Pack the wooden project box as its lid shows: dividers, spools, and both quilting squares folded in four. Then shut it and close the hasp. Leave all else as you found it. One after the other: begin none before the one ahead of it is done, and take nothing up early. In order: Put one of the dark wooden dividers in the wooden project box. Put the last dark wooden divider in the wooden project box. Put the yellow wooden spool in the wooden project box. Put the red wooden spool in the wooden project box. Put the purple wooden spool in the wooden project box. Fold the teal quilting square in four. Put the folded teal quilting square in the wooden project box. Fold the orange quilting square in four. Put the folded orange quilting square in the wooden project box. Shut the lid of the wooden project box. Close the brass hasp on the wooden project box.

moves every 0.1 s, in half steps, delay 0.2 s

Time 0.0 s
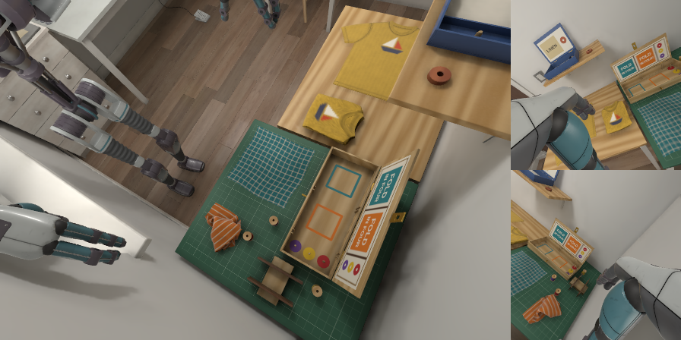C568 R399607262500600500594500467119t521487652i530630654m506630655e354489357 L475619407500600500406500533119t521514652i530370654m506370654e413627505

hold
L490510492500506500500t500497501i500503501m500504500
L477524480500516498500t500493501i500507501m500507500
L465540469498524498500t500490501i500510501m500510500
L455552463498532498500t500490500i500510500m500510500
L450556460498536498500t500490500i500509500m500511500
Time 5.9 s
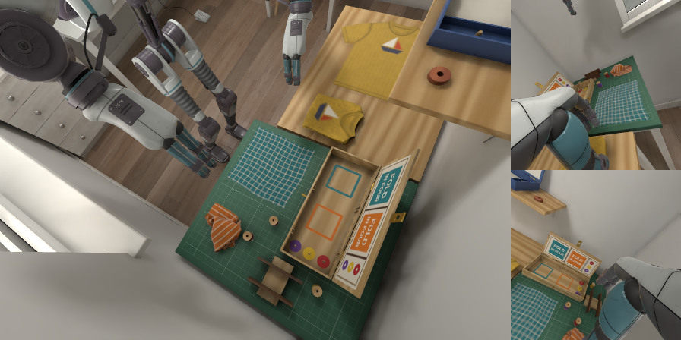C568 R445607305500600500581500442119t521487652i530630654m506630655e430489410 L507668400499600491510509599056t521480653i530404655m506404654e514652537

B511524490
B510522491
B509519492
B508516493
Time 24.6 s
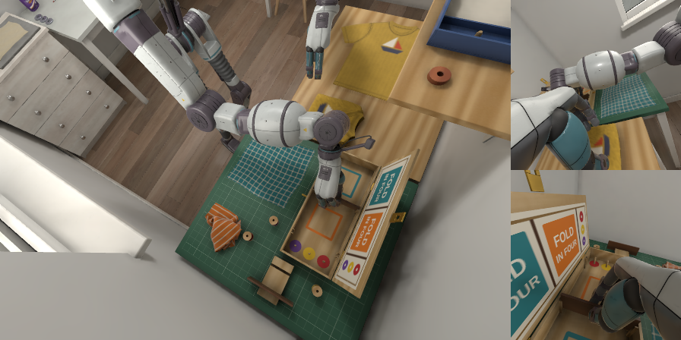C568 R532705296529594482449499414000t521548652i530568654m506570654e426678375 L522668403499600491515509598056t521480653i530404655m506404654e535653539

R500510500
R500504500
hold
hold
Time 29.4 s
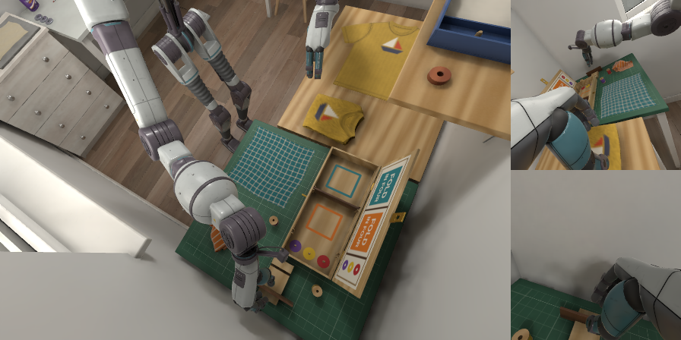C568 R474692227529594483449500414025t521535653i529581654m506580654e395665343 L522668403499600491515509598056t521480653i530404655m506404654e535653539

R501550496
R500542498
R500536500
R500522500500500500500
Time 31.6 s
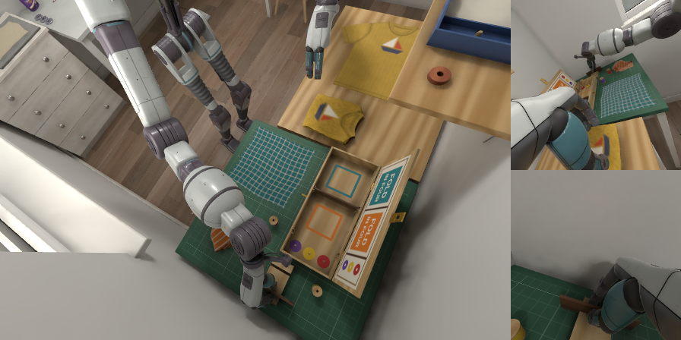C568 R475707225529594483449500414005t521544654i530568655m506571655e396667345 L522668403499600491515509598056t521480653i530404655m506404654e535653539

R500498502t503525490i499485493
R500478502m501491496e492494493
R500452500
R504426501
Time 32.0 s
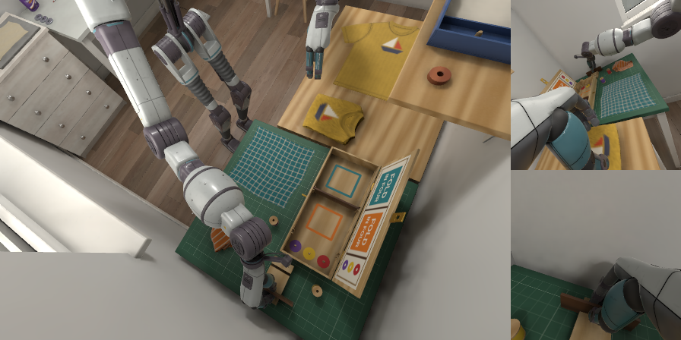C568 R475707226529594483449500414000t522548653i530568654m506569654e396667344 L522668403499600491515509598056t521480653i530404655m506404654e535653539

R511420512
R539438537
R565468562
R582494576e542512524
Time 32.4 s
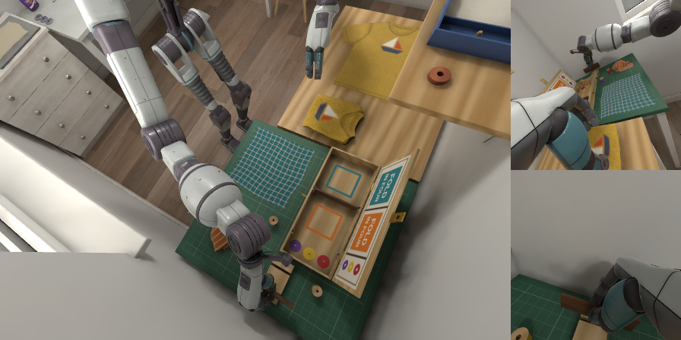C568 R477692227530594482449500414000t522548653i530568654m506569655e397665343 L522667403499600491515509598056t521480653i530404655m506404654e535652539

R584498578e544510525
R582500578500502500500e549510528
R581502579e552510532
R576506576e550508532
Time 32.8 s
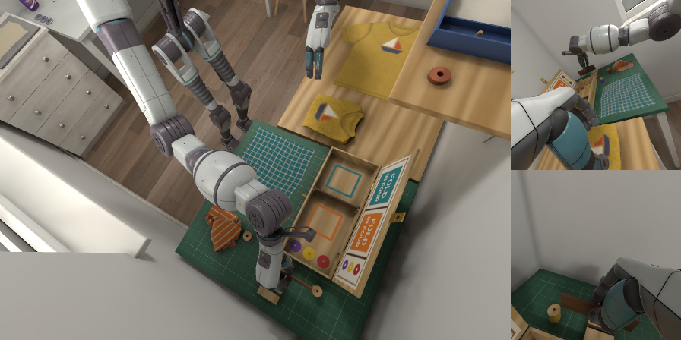C568 R494690243530594482449500414000t522548653i530568654m506569655e406668349 L522668403499600491515509598056t521480653i530404655m506404654e535652539

R571504571e545506529
R553506556
R535508537
R518504517
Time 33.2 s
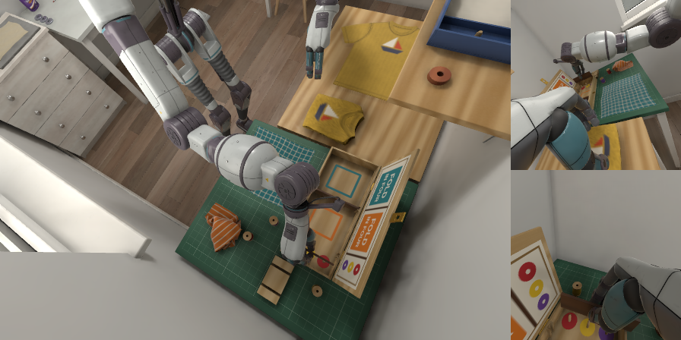C568 R509691258530594482448500415000t522548653i530568654m506569655e415669355 L522668403499600491515509598056t521480653i530404655m506404654e535653539

R505500505
hold
hold
R497500497497498497500
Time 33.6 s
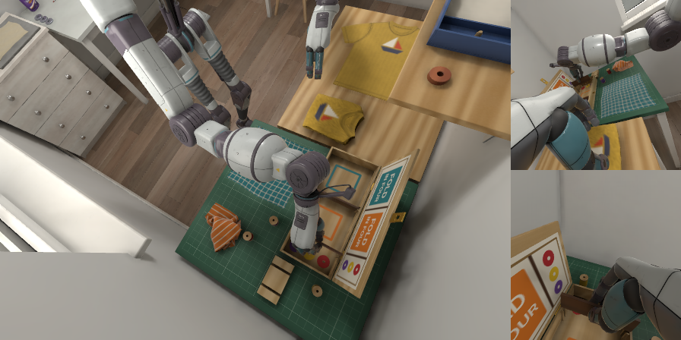C568 R513692262529594482448500415000t522548653i530568654m506569655e417670356 L522667403499600491515509598056t521480653i530404655m506404654e535653539

R494500493494494493500
R491502496492496490500
R492502500494498489500
R497506503
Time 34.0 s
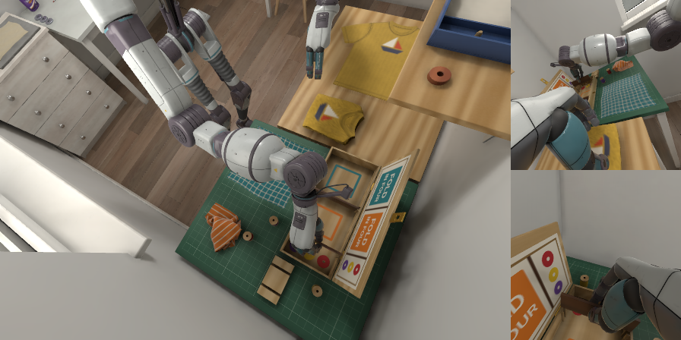C568 R512692261533592480450499413000t522548653i530568654m506569655e413672357 L522668403499600491515509598056t521480653i530404655m506404654e535653539

R500510502
R502514502
R500514500
R498508500
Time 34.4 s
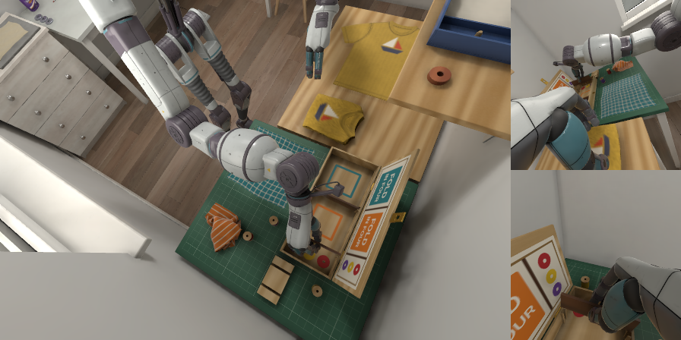C568 R511693261536591479450499413000t522548653i530568654m506569655e412674358 L522667403499600491515509598056t521480653i530404655m506404654e535653539

R496504501
R497502503
R498504500500500502500
R500506500501500506500
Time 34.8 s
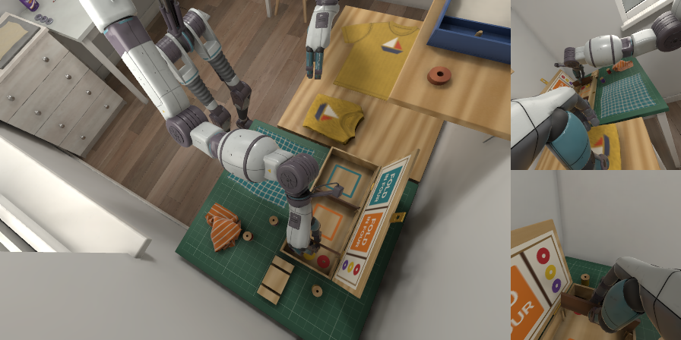C568 R511695261536591479450499413000t522548653i530568654m506569654e411674359 L522668403499600491515509598056t521480653i530404655m506404654e535653539

R502508500504500507500t502523491i500484493m500490495
R502508500504500507500
R502510500503500505500
R502510500503500505500
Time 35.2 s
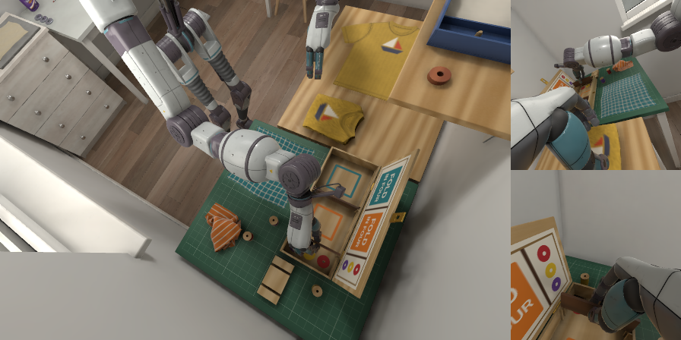C568 R511696261533592480450499413000t522548653i530568654m506569654e413673358 L522668403499600491515509598056t521480653i530404655m506404654e535653539

R502510500
R502506498
hold
R500498500
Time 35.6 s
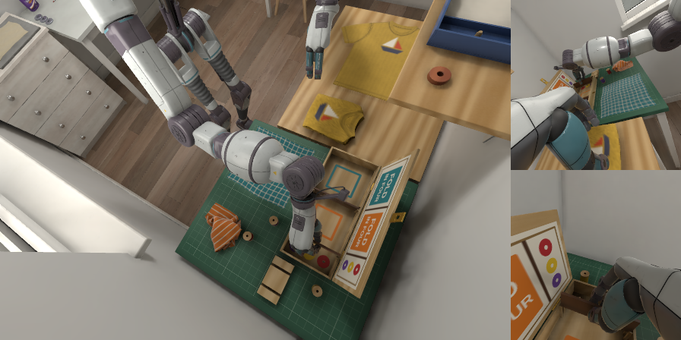C568 R512698261530594481450499413000t522548653i531568654m505569654e414672358 L522668403499600491515509598056t521480653i530404655m506404654e535653539

hold
R500502500
R500512500500500502500
R502522500
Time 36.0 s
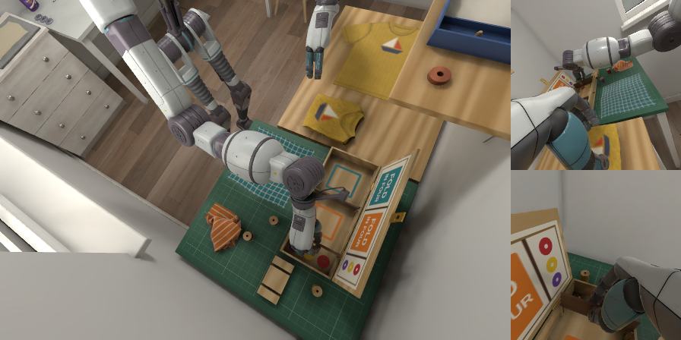C568 R512698261530593481450499413000t522548653i531568654m505569654e414672358 L522667403499600491515509598056t521480653i530404655m506404654e535653539

R502528500
R500530500
R500526500
R500520500e496500499
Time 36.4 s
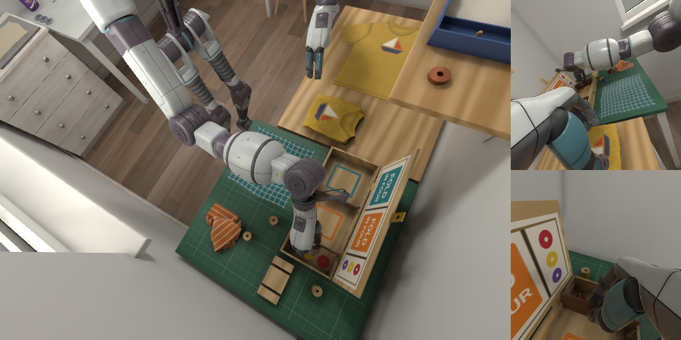C568 R512703261529594482450499413000t522548653i531568654m505569654e415673359 L522668403499600491515509598056t521480653i530404655m506404654e535653539

R500516500
R500510500
R500506502
hold
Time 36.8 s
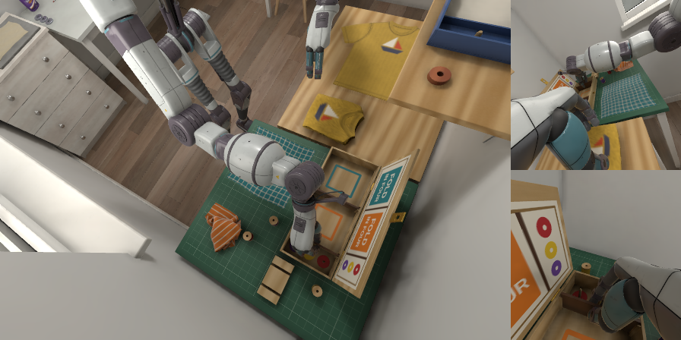C568 R512707261529594482450499413000t522548653i531568654m505569654e414673359 L522667403499600491515509598056t521480653i530404655m506404654e535652539

hold
Rt500512496i499492497m501495498
Rt499500500i500499500m500499500
Rt500499500i500501500m500501500
hold
Rt500500499i500501499m500501499
Rt500499500m500501500
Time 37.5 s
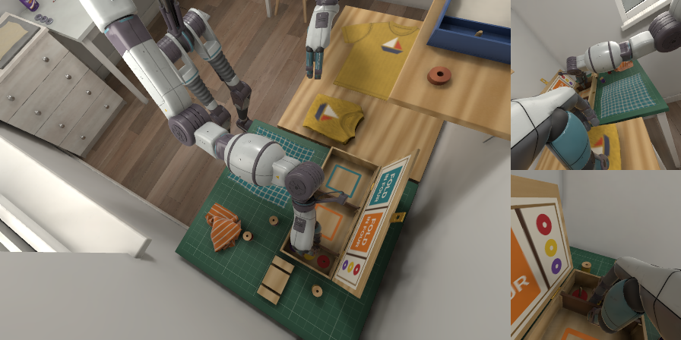C568 R512708261529594482450499413004t522545653i531570655m506570655e414673359 L522668403499600491515509598056t521480653i530404655m506404654e535652539

Rt500496500i500505500m500505500
Rt500490500i500510500m500509500
Rt500489500i499511501m500511500
Rt500488500i499511500m500511500
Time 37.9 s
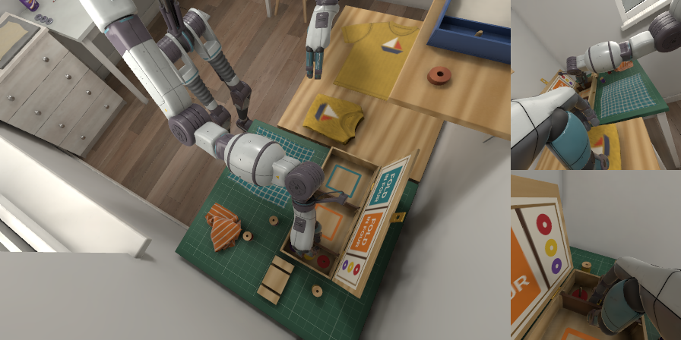C568 R512708261530594482450499413014t522541653i531575654m506575654e414673359 L522668403499600491515509598056t521480653i530404655m506404654e535652539

Ri499508500m500508500
hold
hold
hold
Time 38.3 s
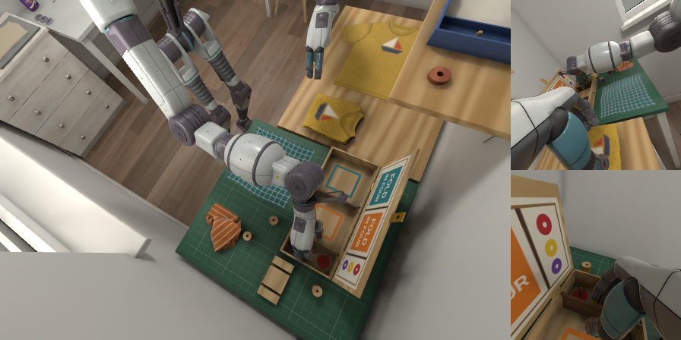C568 R512708261529594482450499413036t522530653i530587654m505587654e414673359 L522668403499600491515509598056t521480653i530404655m506404654e535652539

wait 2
R500488500
R500466500
R498440492502498502500
R498424482504492507500
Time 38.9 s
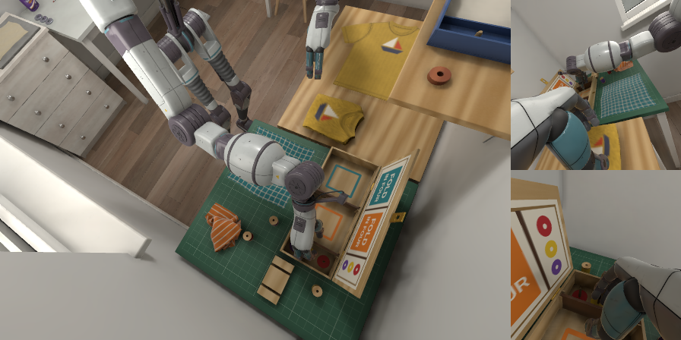C568 R512704261530594482450498413037t522529653i530587654m505587654e414673358 L522668403499600491515509598056t521480653i530404655m506404654e535652539

R499424467507484513500
R497444456510478516500
R498462453510476516500
R497474460507478515500
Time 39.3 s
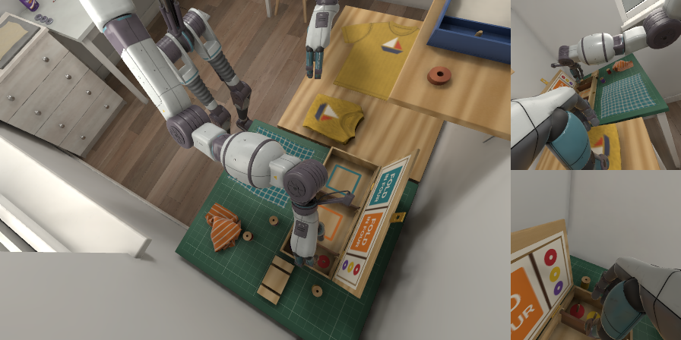C568 R511690255523597489460499409037t522529653i530587654m505587654e417665351 L522667403499600491515509598056t521480653i530404655m506404654e535652539

R498482474504484511500
R500490490
hold
hold
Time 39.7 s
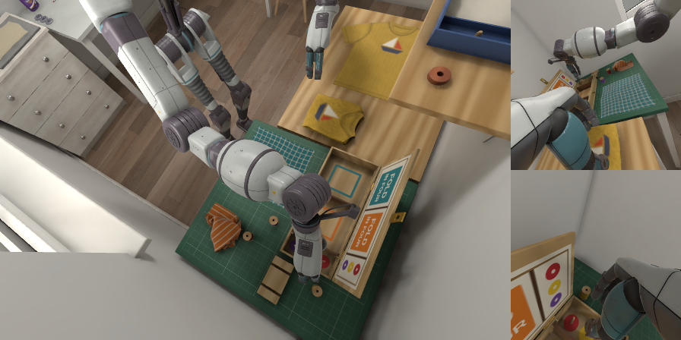C568 R510687249516599495470500404037t522529653i530587654m505587654e419658346 L522668403499600491515509598056t521480653i530404655m506404654e535652539

hold
Rt500499501i500502501m500499500
Rt499490502i498512503m501490495
Rt499476502i495527502m501477475
R500500500t500464499i494531499m502470452
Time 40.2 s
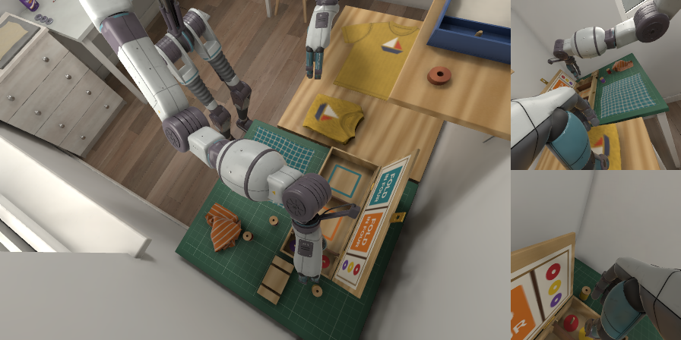C568 R510686249517598495470500405041t521526654i529592656m506584653e419658346 L522668403499600491515509598056t521480653i530404655m506404654e535652539

Rt501471498i494527496m502481451
Rt501480497i496516496m501495471
Rm501498490
Rm501499494
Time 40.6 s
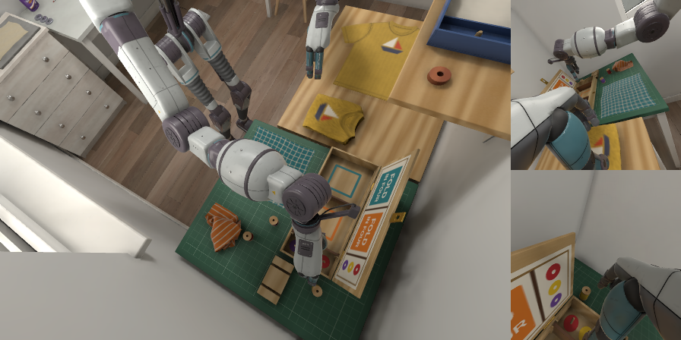C568 R510686249517598495470500405081t522490653i522628653m508556599e419658346 L522668403499600491515509598056t521480653i530404655m506404654e535652539

hold
Rm500500497
hold
hold
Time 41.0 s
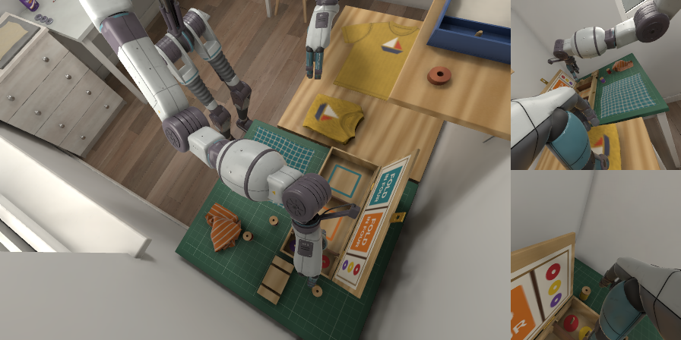C568 R510686249517598495470500405084t522486652i522627654m509554593e419658346 L522668403499600491515509598056t521480653i530404655m506404654e535652539

R498502482501488504500t500506501i500498500e492488483
R498502464502476508500t500509501i500495501e488478474
R494502454500470508500t500511501i500493501e489472470
R497502456500468508500t500511500i500494499
R496500454500466508500t499511500i499495498
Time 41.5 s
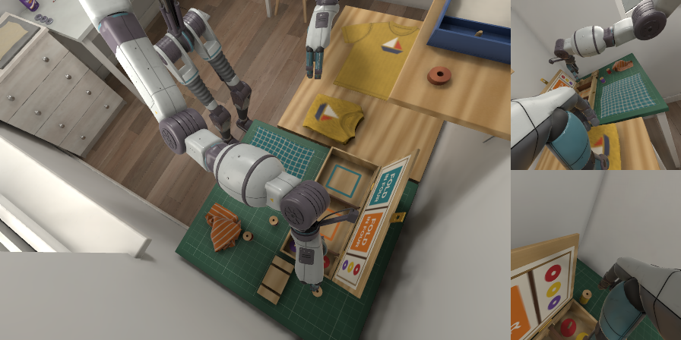C568 R510687244512599497484499401070t522495653i522617656m509554593e417654342 L522668403499600491515509598056t521480653i530404655m506404654e535653539

R496502454500466508500t500511500i500496498
R496504454500466508500t500510500i500495499
R496502454500468508500t500511500i500493500
R495510456500470508500t500511500i500491500
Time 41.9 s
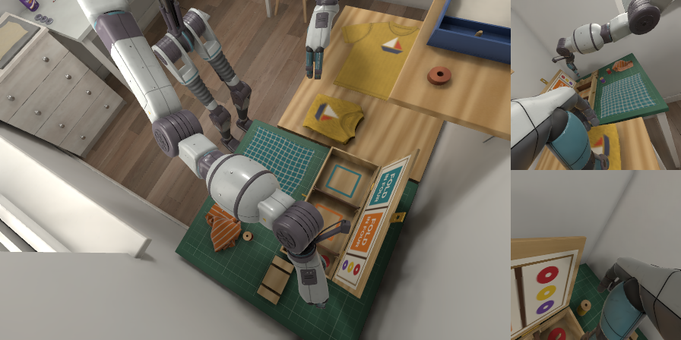C568 R509687234505600500508499400053t522509653i521611655m509554593e417647337 L522668403499600491515509598056t521480653i530404655m506404654e535653539

R496522462500472508500t500510500i500490500
R499530478499482504500t500509500i500489500
R500532492t500508500i501489500
R500522500t500501500i500495500
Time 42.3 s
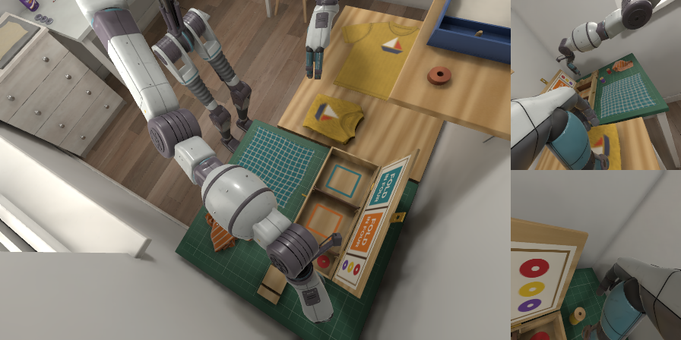C568 R508691227499600500526500404034t522522653i521598655m509554593e420640333 L522668403499600491515509598056t521480653i530404655m506404654e535652539

Rt500502500i500495500
Rt500500499
Rt500509499i501490499m500500497
R502506500t500501500i500498500m499500500
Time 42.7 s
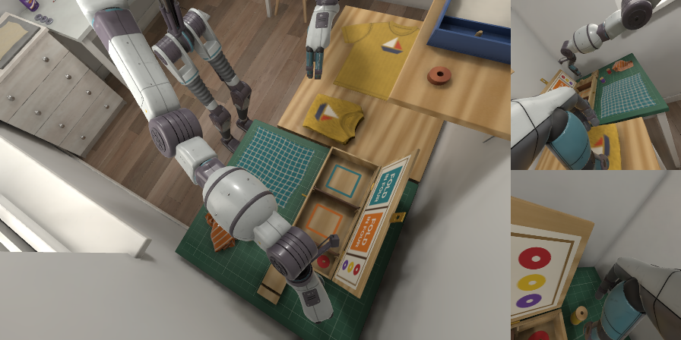C568 R508694227500600500527500404027t521525653i522591655m509554593e419641334 L522667403499600491515509598056t521480653i530404655m506404654e535652539

R506524499t500501500i500497500m500500501
R510542498t500498501i500503501
R509550496
R505544497i500501500
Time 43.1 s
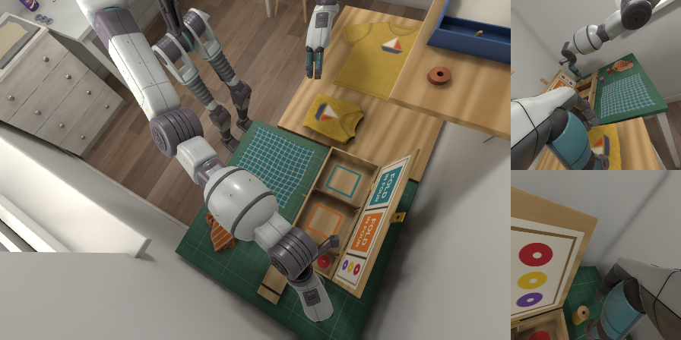C568 R509699227500600500527500404023t521528653i522587655m509554593e422641335 L522668403499600491515509598056t521480653i530404655m506404654e535652539

R502538500
R500532500
R500516500
hold
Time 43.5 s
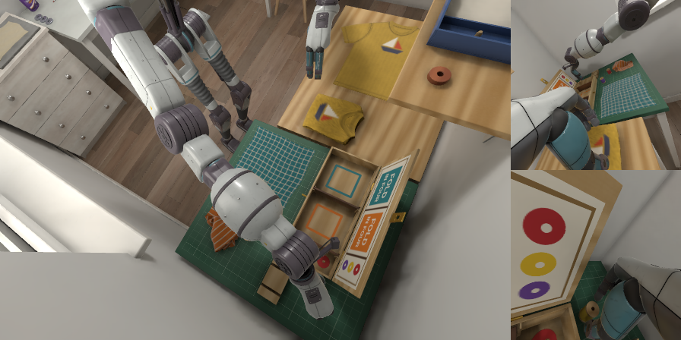C568 R510707226500600500527500404024t521527654i522588655m509554593e425640336 L522668403499600491515509598056t521480653i530404655m506404654e535652539

R500500500
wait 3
Rt500505500i500496500
Rt500506500i500495500
Rt500506500i500495500
